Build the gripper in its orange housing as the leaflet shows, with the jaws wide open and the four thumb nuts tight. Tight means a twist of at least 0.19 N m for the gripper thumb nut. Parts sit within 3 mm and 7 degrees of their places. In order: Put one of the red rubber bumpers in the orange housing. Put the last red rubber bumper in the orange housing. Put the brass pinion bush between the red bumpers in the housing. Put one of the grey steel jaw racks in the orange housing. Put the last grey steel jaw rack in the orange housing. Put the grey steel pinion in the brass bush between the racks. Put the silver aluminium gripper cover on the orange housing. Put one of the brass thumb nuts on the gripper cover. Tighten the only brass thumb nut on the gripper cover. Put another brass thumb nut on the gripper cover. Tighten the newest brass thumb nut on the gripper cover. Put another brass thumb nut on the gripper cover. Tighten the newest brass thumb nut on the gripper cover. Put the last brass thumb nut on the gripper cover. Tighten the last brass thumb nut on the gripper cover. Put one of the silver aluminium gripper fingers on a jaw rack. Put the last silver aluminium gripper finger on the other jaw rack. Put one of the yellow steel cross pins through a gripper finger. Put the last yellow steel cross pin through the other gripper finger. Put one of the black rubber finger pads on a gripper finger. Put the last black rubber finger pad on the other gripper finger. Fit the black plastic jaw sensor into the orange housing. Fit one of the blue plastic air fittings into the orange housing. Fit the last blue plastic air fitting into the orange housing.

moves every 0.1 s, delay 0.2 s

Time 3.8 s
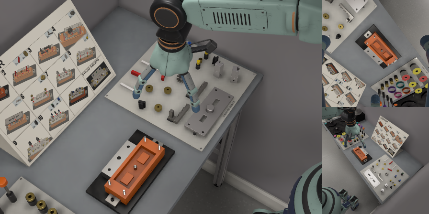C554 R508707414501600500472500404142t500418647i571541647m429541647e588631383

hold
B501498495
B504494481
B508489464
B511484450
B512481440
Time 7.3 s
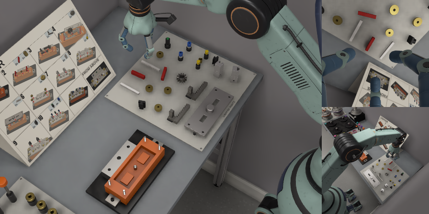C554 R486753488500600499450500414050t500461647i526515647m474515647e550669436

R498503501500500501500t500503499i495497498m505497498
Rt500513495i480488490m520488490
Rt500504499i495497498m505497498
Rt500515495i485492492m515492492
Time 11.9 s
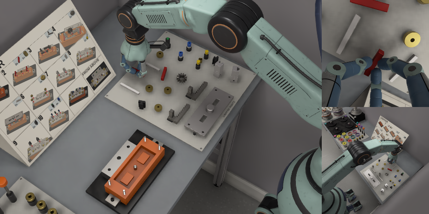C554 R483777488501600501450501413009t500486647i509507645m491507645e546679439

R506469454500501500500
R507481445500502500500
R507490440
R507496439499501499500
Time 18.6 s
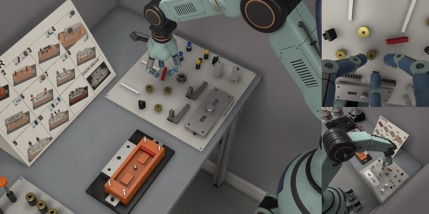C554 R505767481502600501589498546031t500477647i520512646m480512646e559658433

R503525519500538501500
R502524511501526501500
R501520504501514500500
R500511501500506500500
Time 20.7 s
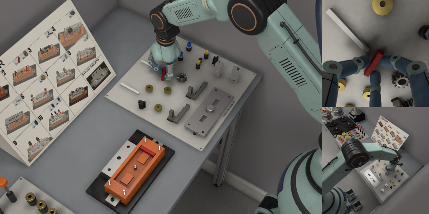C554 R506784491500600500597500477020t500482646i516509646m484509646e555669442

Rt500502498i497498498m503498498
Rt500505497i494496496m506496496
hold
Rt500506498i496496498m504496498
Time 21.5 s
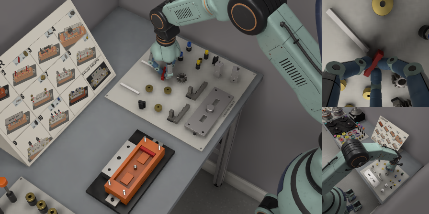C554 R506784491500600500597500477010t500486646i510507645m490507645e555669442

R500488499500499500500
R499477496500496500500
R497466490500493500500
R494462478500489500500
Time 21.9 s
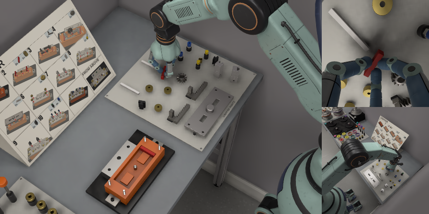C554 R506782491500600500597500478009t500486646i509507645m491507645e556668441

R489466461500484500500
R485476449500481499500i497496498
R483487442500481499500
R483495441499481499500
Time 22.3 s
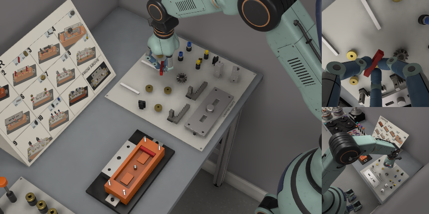C554 R503766478500600501600500498009t500486646i509507645m491507645e559655429

R483497440499481500500
R482498439499480500500
R482498439499480500500
R483499440499480500500
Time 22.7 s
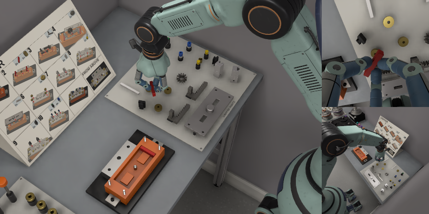C554 R495763453500600501596500527009t500486646i509507645m491507645e557650417

R483499439499480500500
R483498440499480500500
R483498439499481500500
R483499440499482500500
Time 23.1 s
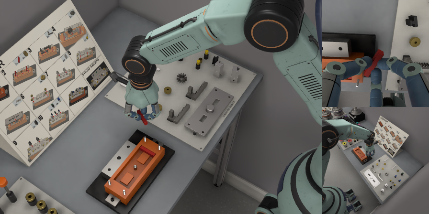C554 R488763426501600501584499555009t500486646i509507645m491507645e555648406

R482500440499483500500
R483505443499485500500
R486514450499486500500
R490519464499489500500
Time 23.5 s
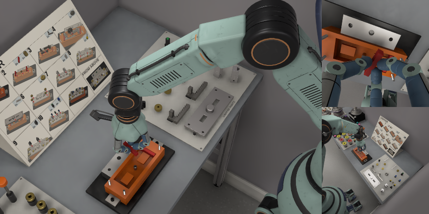C554 R481763400501600500566499575008t500486647i508507645m492507644e550650396

R495520482499494500500
R498516495
R500507500500499501500
hold
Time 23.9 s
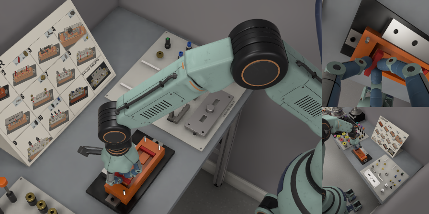C554 R477770387501600500556499583008t500486647i508507645m492507644e545655392

hold
hold
R499501501499501500500
R499502501498501500500
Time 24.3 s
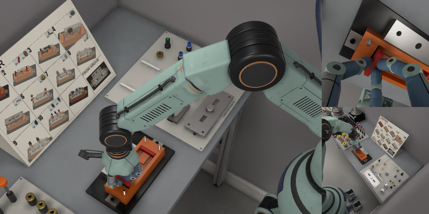C554 R477771387501600500555499583008t500486647i508507645m492507644e545655391

R499503501498501499500
R499503501498501499500
R500503501498501499500
R500503500i499496498m501496499
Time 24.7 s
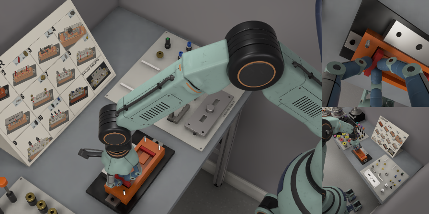C554 R477772388501600498556501583008t500486647i508507645m492507644e544656392

R500504500
R499504499
hold
R500501500
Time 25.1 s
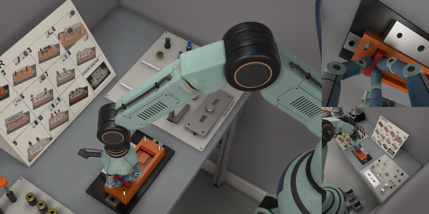C554 R477774388502600496557502582008t500485647i508507644m492507644e543657393

hold
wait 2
Rt500504498i499498499m501498499
Rt500501499i503500501m497500501
Rt500496500i507502502m493502502
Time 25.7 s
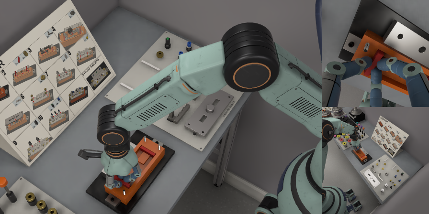C554 R476774388502600496557502582008t500485647i508507644m492507644e543657393

Rt500495500i509503502m491503502
Rt500495500i508503502m492503502
Rt500498500i504502501m496502501
hold
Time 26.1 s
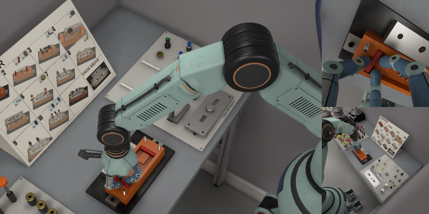C554 R477774388502600496557502582022t500480647i516510647m484509646e543657393

hold
R500493500t500501500i499499500m501500500
R501484502500501500500
R507478512500502500500
R513476525500503500500
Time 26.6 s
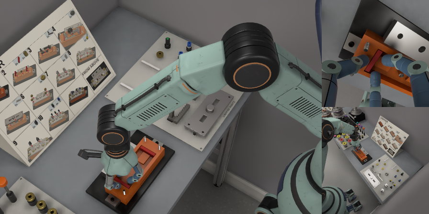C554 R476773388502600496557502582024t500480647i517510647m483510647e544657393

R520482539500504500500
R525490549501505500500
R527497554501506500500
R527500554501506500500
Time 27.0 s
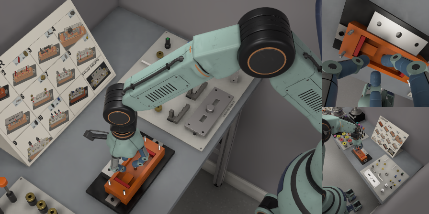C554 R483764400501600496561502579022t500481647i516509647m484510647e553648399

R527502555501506499500
R527501555501506499500
R527501554501507500500
R528501553501507500500
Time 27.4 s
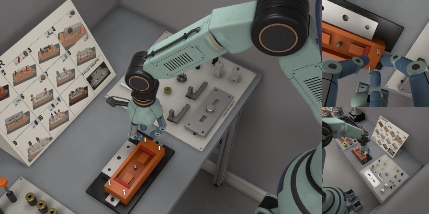C554 R495764424501600497568502573022t500481647i516509647m484510647e560645409

R528502553502507499500
R528502555502507499500
R527502555501507500500
R527501554501507500500
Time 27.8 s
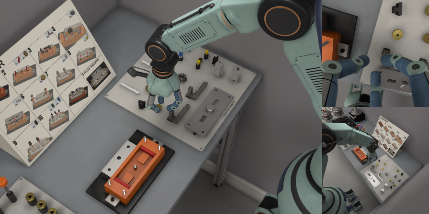C554 R507764448501600498576501565022t500481647i516509647m484510647e565645418

R528501554502507500500
R527501553502506500500
R528502554501506500500
R528502555501506500500
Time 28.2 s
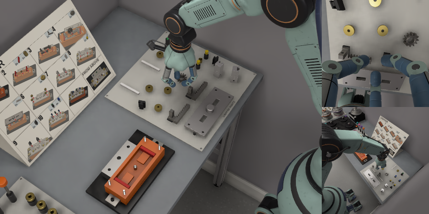C554 R519765471500600499582501557022t500481647i516509647m484510647e569647428

R527506554501506500500
R526512551501506499500
R521522542501505499500
R515529530501504500500
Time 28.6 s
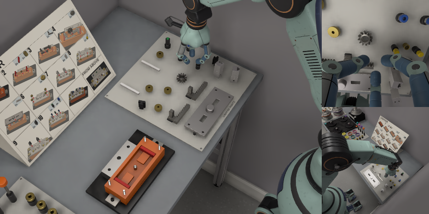C554 R531767495500600499587501549022t500481647i516509647m484510647e572653440

R508528517502503500500
R503522506
R500512501
hold
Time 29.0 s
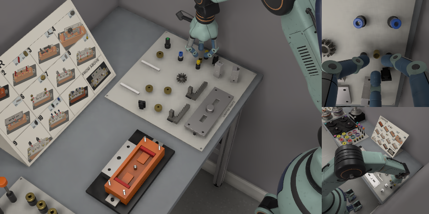C554 R537778506500600500590500544022t500481647i516509647m484510647e571661448

hold
hold
hold
R500505499
R500509499499500500500
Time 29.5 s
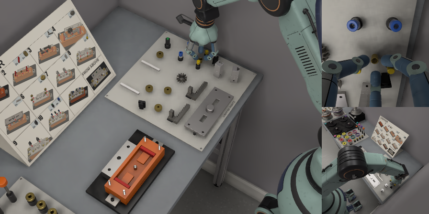C554 R537780506500600500590500544022t500481647i516509647m484510647e571661448

R500511500
R500510500
hold
hold
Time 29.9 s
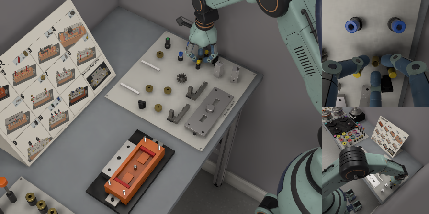C554 R537784506500600500590500544022t500481647i516509647m484510647e570664450

R500500500
hold
Rt500505500i495497500m504497500
hold
Rt500505500i495497500m504497500
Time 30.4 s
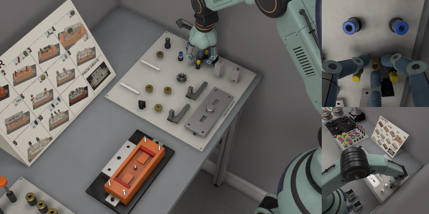C554 R537784506500600500590500544022t500481647i516509647m484510647e570664450

Rt500505500i495497500m504497500
Rt500505500i495497500m505497500
Rt500502499i496498498m503498498
Rt500505497i492496495m507496496
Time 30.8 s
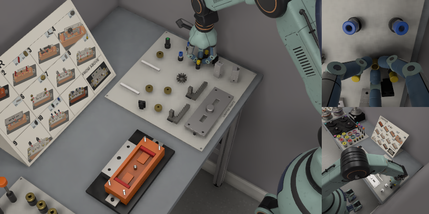C554 R537784506500600500590500544011t500487647i511506648m488507647e570664450

Rt500506496i491495494m509495494
hold
hold
Rm507496496
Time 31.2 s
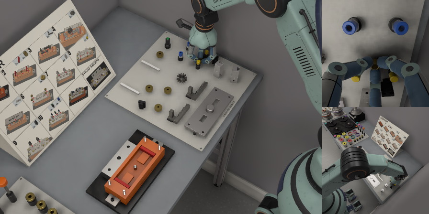C554 R537784506500600500590500544009t500487647i510506647m489506646e570664450

hold
hold
R500492500
R500483499500499500500
R498471494500495500500
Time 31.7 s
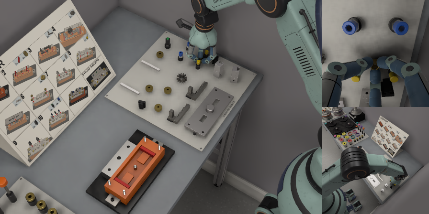C554 R537783506500600500590500544009t500487646i510506647m489506646e570663449

R494464487500490500500
R486464472500484500500
R479471459500480500500
R475481449500478500500
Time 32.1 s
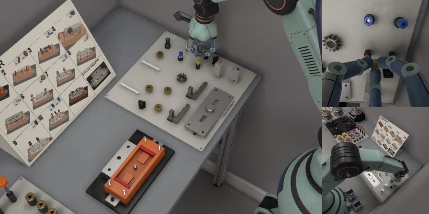C554 R534769500500600500582500557009t500487646i510506647m489506646e572654441

R473491445499478499500
R473497445499478499500
R473498445499477500500
R472498444499476500500
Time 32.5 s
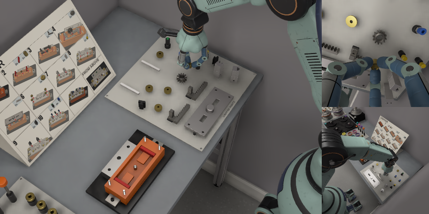C554 R523764477501600500559499581009t500487646i510506647m489506646e570647428

R473499445499476500500
R472499445499476500500
R473499445499477500500
R473498445499477501500
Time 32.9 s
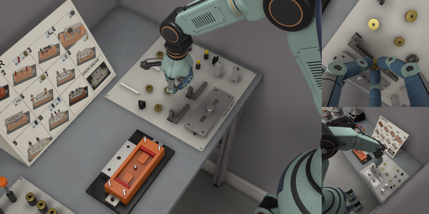C554 R511763452501600500526500596009t500487646i510506647m489506646e566644418

R473498445499477501500
R473499444499478500500
R473499444499479500500
R473500446499481500500
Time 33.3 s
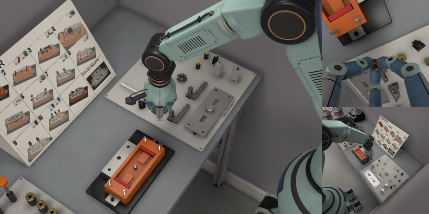C554 R499763428501600500492500600009t500487646i510506647m489506646e562643408

R474503447499482500500
R476510452499483500500
R480517460499486501500
R488520476500491501500
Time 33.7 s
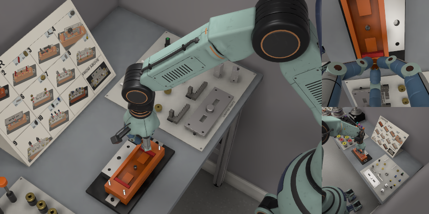C554 R488764405501600500465500593009t500487646i510506647m489506646e555647399

R495519491500495501500
R499512499
R500504500
hold
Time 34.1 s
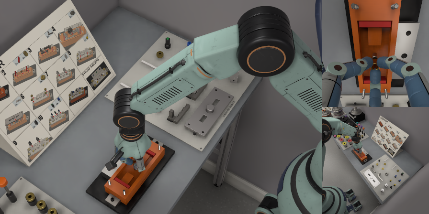C554 R484772399500600500456500590009t500487646i510506647m489506646e549651397

hold
hold
R500501500
R500502500499500500500
R500503500
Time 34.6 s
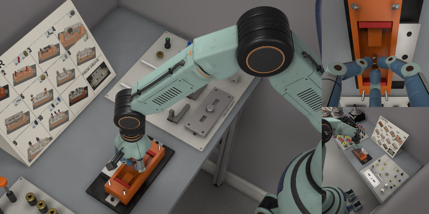C554 R485772399500600500456500590009t500487646i510506647m489506646e549651397

R500503500
R500504500
R500505500
R500505500
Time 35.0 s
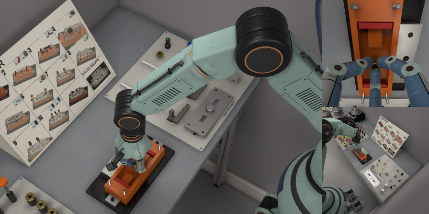C554 R485773399500600499456501590009t500487646i510506647m489506646e549652397

R500504500m507495496
R500505500
R500505500
R500505500
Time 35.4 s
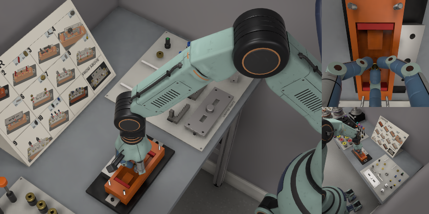C554 R485775399500600499456501590009t500487646i510506647m489506646e548653397

R500505500
hold
hold
hold
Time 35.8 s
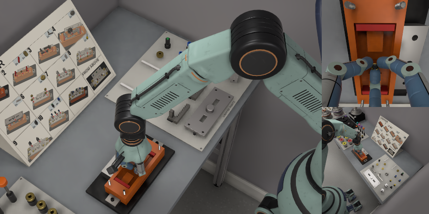C554 R485777399500600499456501590009t500487646i510506647m488506646e547654397

Rt500503499i496498498m503497498
Rt500501500i499500500m501500500
Rt500498500i502501500m498501500
Rt500497500i503502500m497502500
hold
Ri502501500
Ri502501500m500499500
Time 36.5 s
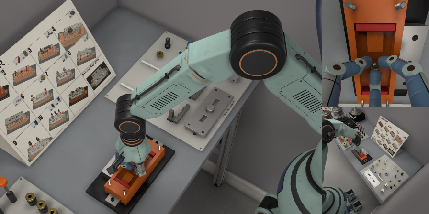C554 R485777399500600499456501590014t500484647i512507647m486508646e547654397

Ri503501500m501500500
Ri503502500
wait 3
Ri502502502
hold
hold
R499493500t500495500i507505501m496502500
R500484502500499500500i508506501
R505475510500495500500i504503500m496502500
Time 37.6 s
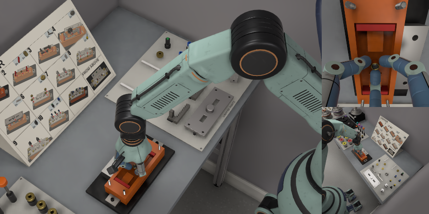C554 R485777399500600499456501590017t500483647i515508647m486508646e547653397

R512471520500492500500i500500499
R519476534500488500500i498499499
R525484546500485500500
R528492552500484500500i499499500
